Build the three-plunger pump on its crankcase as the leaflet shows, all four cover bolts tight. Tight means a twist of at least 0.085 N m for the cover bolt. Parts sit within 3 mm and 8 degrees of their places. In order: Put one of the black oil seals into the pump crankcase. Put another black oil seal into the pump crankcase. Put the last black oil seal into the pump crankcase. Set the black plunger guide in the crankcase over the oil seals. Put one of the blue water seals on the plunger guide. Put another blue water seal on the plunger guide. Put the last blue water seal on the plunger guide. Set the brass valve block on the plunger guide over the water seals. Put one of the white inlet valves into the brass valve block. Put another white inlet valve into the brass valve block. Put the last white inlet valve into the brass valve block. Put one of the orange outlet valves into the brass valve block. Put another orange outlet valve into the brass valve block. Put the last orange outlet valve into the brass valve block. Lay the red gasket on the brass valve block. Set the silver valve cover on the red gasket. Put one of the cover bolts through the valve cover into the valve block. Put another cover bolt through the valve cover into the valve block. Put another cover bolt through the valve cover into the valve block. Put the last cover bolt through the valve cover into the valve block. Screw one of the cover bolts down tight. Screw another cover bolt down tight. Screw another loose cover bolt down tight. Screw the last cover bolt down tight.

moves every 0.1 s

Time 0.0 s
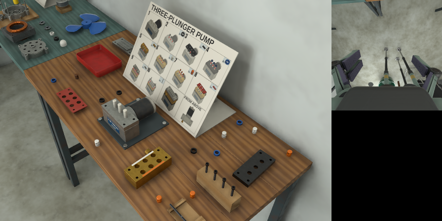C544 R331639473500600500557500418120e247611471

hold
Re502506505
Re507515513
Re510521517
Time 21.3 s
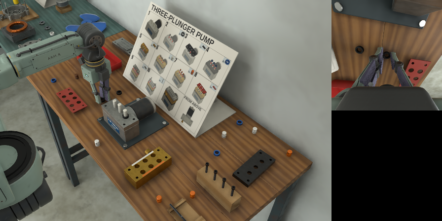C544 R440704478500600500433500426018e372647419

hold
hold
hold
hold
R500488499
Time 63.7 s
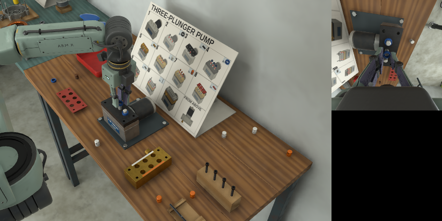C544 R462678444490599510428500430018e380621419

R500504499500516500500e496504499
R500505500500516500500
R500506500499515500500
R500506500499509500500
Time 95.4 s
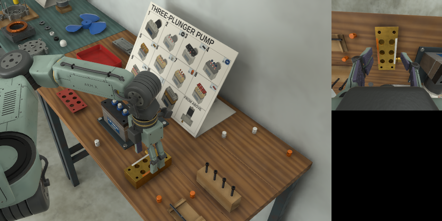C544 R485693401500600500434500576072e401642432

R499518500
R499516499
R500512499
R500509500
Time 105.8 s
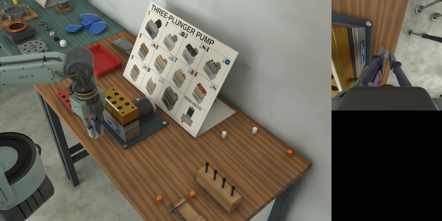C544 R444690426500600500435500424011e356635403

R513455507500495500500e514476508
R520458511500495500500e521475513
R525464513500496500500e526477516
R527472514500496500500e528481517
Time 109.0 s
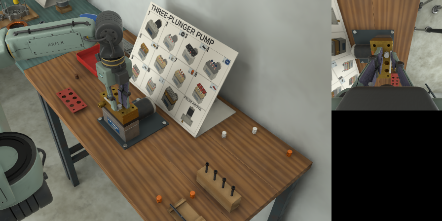C544 R463673436500600500422500438021e376625417

R502494499500500500504
R506484498500499500500
R518483495500497500500
R535493491500494500500e529486511
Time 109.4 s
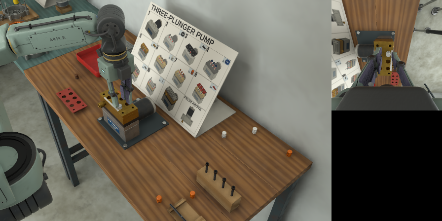C544 R467668435500600500423500436026e379623418

R547504488500492500500e540487515
R549510488500492500500e543493516
R550513488500492499500e545496515
R549515488501491499500e545497512
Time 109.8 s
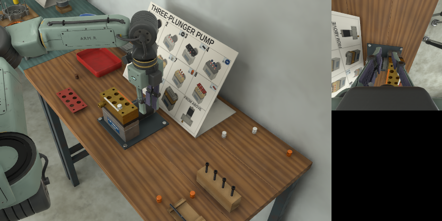C544 R487672430499600499431499427026e398619425

R550516488501491499500e547499510
R550515490500492499500e549509511
R551514492500491499500e550519512
R550515495500491499500
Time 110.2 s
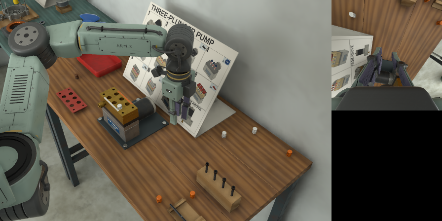C544 R509678426500600500442499419026e419622430

R550516499500491499500
R551516504501491499500
R548515510501492500500e546509495
R543515516501493499500e541510494
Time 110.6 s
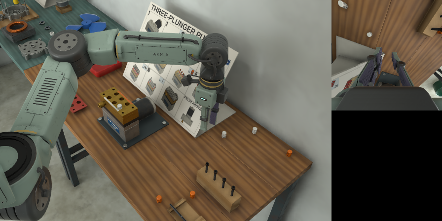C544 R530685427499600500452499412026e441627430

R536514518501494499500e533511494
R527513515500495499500e525510495
R519512511e517508496
R511511508501499499500
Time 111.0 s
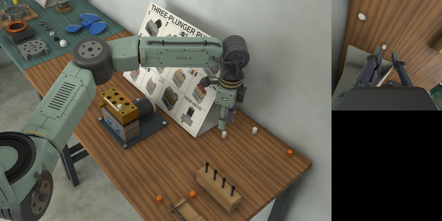C544 R543690433499600499459499409026e453631428

R506508505
hold
R501501500
hold
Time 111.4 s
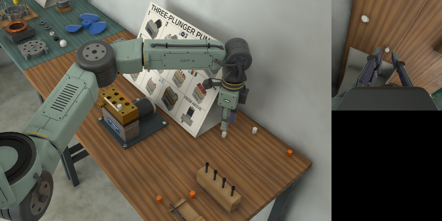C544 R545692435500600500459500409026e455632427

hold
R499508500
R499516500
R499518500
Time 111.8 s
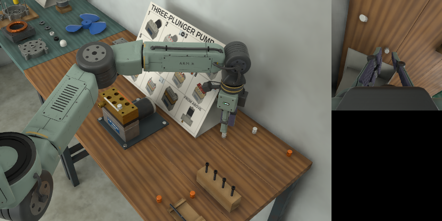C544 R544696435500600500459500409026e454634428

R500515500
R500511500
R500508500
R499506500
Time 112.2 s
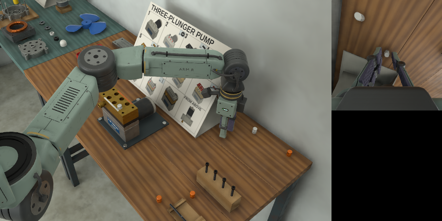C544 R544701435500600500459500409025e454637428

R500505500e499500500
Re502497499
hold
hold
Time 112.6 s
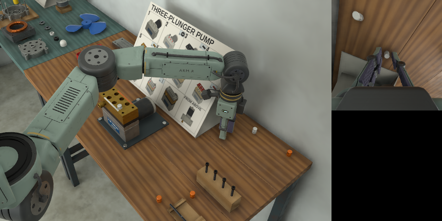C544 R545702435500600500459500409025e454637428

R500500500500500500482
hold
hold
hold
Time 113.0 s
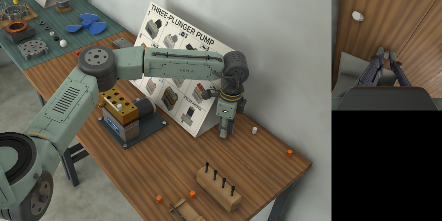C544 R545702435500600500459500409012e454637428

hold
hold
hold
hold
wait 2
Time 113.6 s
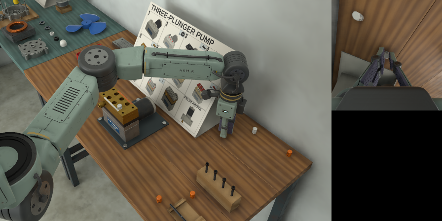C544 R545702435500600500459500409011e454637428

R498486499
R494472496500501500500
R482468488500502500500
R469473483500502500500e468482506
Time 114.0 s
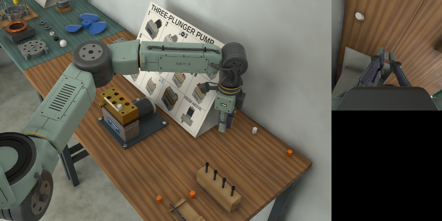C544 R541693432500600500458501409011e450632429

R457475489500503500500e457481507
R449476498499503501500e451484506
R447479505498503501500e450486503
R448480508499503501500
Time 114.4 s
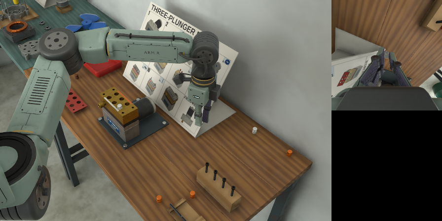C544 R521683430501600501454501411011e430625431

R448480509499504501500
R449480510499504501500
R449481511499503501500e453492492
R448481511500503501500
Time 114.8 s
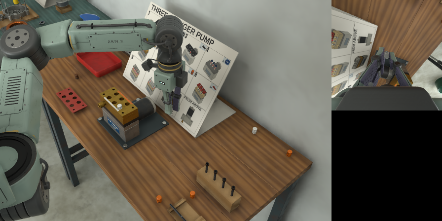C544 R498674434501600500449501414011e408622429

R447480510500503501500
R447480510499503501500
R448482511499503501500e457499483
R449484511500503501500e459499481
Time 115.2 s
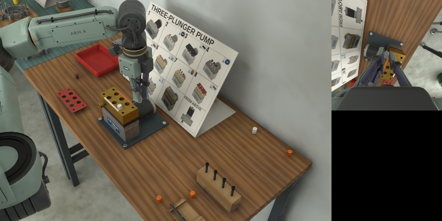C544 R475666438501600500445501416011e388621422

R457491509500503501500e467503484
R465500508499503501500e474507488
R476508506
R487512504
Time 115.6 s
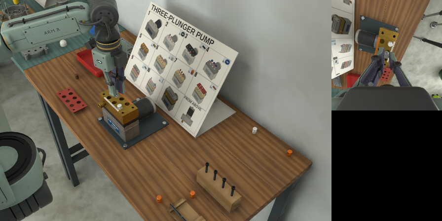C544 R460665441500600500442500418011e375624416

R495512502
R498510501
R499506500
hold
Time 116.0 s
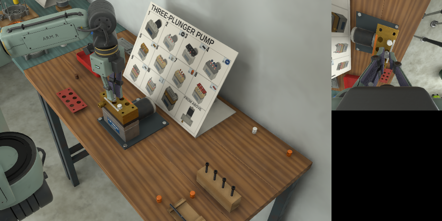C544 R459669442500600500442500418011e374626416

hold
R501503500
R500505500500501500500
R500506500500508500500
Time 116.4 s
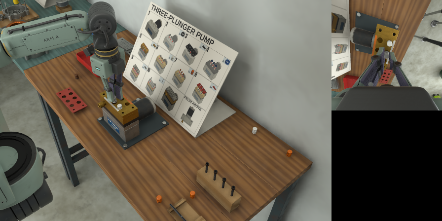C544 R459670442500600500440500420011e374627417

R500505500500515500500e499505501
R500505500500518500500e500504501
R500505500500516500500
R500506500500510500500
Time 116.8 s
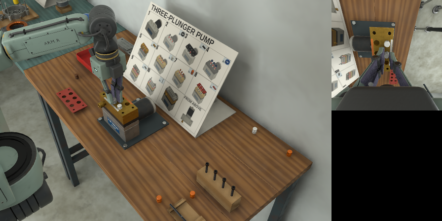C544 R459673442500600500423500436011e374629417

R500505500
R500503500
hold
hold
R500500500500500500514
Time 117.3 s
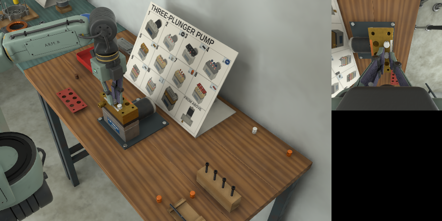C544 R459674442500600500422500437011e374631417

R500500500500500500510
hold
hold
R502494500500500500504
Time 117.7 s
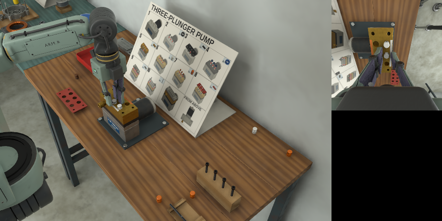C544 R459674442500600500422500437022e374631417

R506483499
R519481495499497499500
R538490489498492498500e527487512
R550501487498490498500e537489516
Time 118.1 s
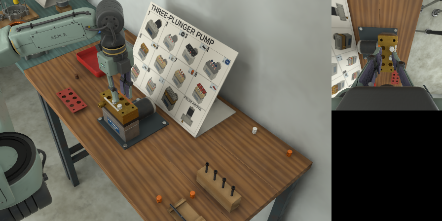C544 R467668439501600499426500433026e381626421

R553507486498489498500e541494517
R554510486498489497500e542498516
R553511487498489497500e541499514
R554511487498489497500e543500512
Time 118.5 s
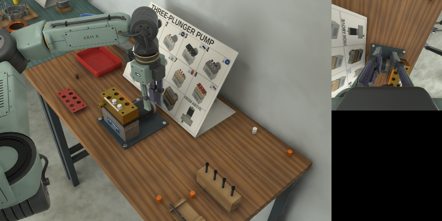C544 R491671434504600496438499422026e399624428

R554511488498489497500e542500509
R554512489499489496500
R555512490499488496500
R555512491499488496500
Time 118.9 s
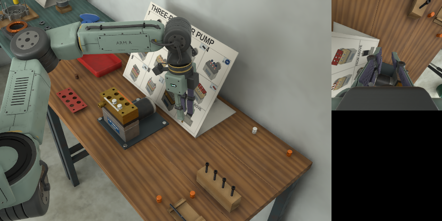C544 R514676429509599494452499412026e419625431

R555512493499489497500e546504500
R554512496500489498500e547503497
R555512498500489498500e550504494
R555513502501489499500e549507491
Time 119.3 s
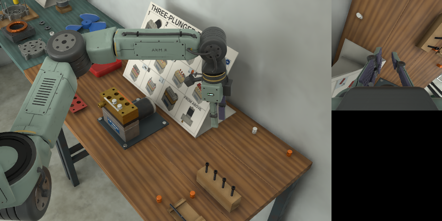C544 R538681427512599495467499406026e440627430

R554512507501489499500e551509488
R553512511501489499500e550509484
R549512515501489499500e548509481
R540510518501491499500
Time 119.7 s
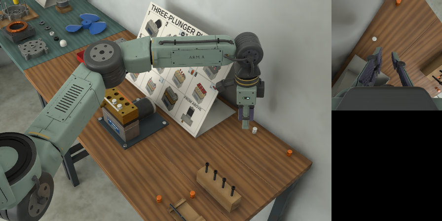C544 R560686431513599497483499402026e463631423

R527509521501494499500
R516511519501496499500
R509512514
R504510507
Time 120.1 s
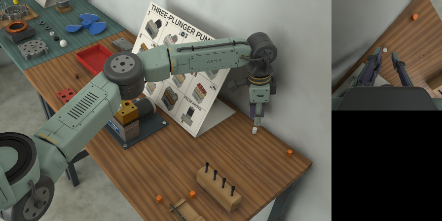C544 R569691438513599498489499401026e473636418

R501505503
R500501502
hold
hold
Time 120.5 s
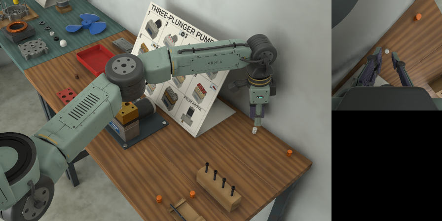C544 R569692439514599499489500401026e473637419

hold
R499509500
R499517500
R500519500
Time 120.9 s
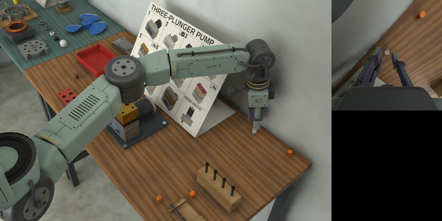C544 R569697439514599499489500401026e473638419

R500514499
R500511499e499502501
R500509500
R500506500
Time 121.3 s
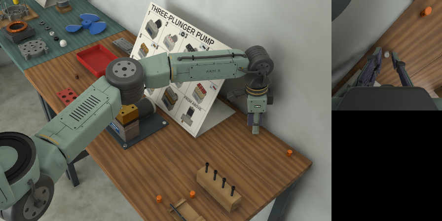C544 R569701439514599499489500401026e473640420

R500505500
R500503501
hold
R500500500
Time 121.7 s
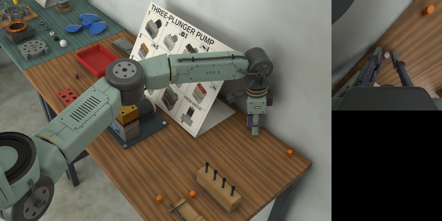C544 R569702439514599499489500401026e473641420

R500499500500500500482
hold
R500500500
hold
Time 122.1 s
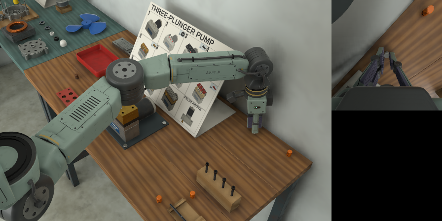C544 R569702439514599499489500401012e473641420

hold
hold
hold
hold
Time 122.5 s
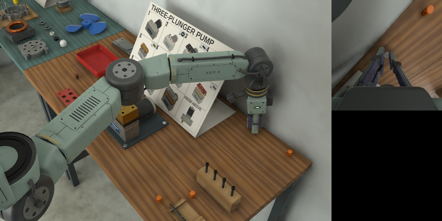C544 R569702439514599499489500401012e473641420

hold
hold
R500488498
R499477494500501500500
R496472480500503500500
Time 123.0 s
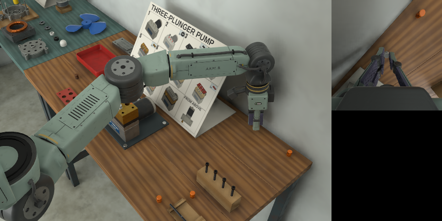C544 R569696437514599499488500401012e472639420

R490474467500505500500e485481506
R475479469500505500500e471480513
R460482479499506500500e459484518
R452485490498506501500e453488518
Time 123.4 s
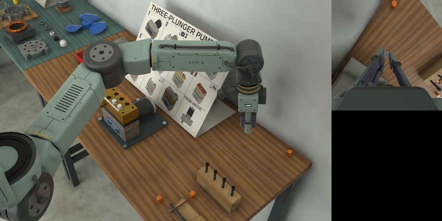C544 R557687426515599498480501402012e460631425

R449486496498506501500e452490516
R448486501499506501500e451491513
R449487505499506501500e452491509
R448487508499506501500e451491506
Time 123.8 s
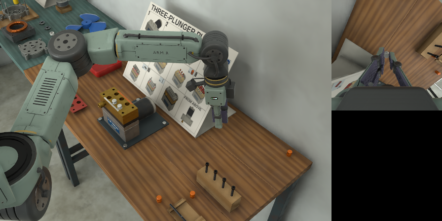C544 R535681426514599497471501404012e438626430

R449486509499506501500
R449486511499506501500
R448486512500506501500
R450487513500506501500e454497496
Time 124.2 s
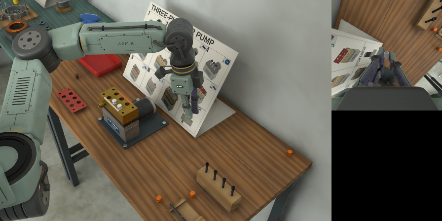C544 R513675430514599496463501407011e417625431

R450487514499506501500e455499494
R451487515499506501500e457500492
R449487515499506501500e457502490
R450487515500506501500e459502488
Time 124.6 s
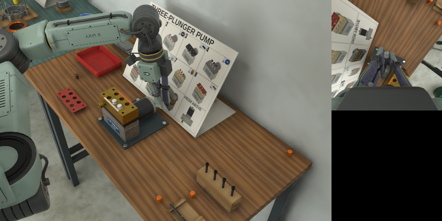C544 R491669436513599494455501411012e398625427

R451486516500506501500e461503487
R452486516499506501500e465503486
R452487515499506501500e466504485
R451490515500506500500e467506484
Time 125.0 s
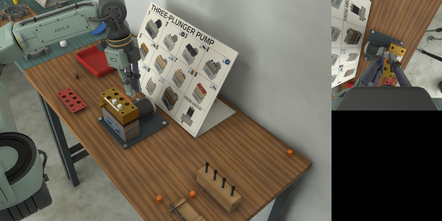C544 R470663443512599493447500415012e381626421

R455494515500505500500e471507485
R463500513500504501500e478507488
R471506509500503501500e482508490
R482511505500502501500
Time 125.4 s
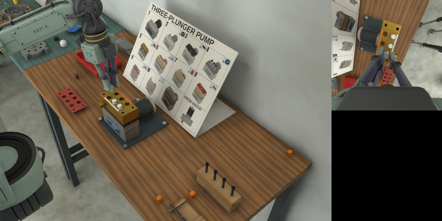C544 R455664447512599492443500418012e371630415

R490513503
R496512502
R499509501
R500505500
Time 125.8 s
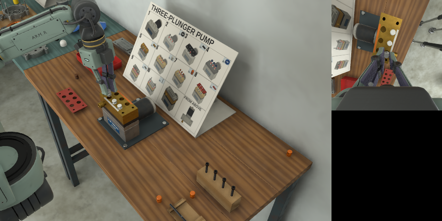C544 R454669448511599492442500418012e369633415

hold
hold
R499502500
R499505500500501500500
R500505501500508500500e499502500
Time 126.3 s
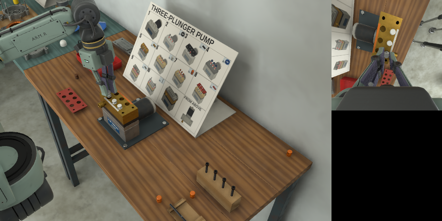C544 R453670448511599492442500419012e368634415

R500505501500515500500e502494500
R500504500500518500500e502490499
R500504500500517500500e503496501
R500504500500510500500e502502502
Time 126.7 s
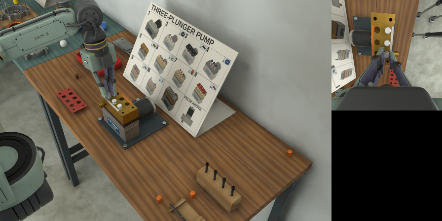C544 R453672448509599490424500435012e369632415

R500504500e501501501
hold
hold
hold
R500500500500500500514
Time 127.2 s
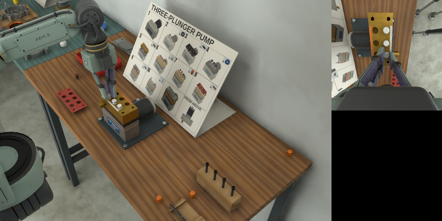C544 R453673448508599489422500437012e369632415

R500500500500500500510
hold
hold
hold
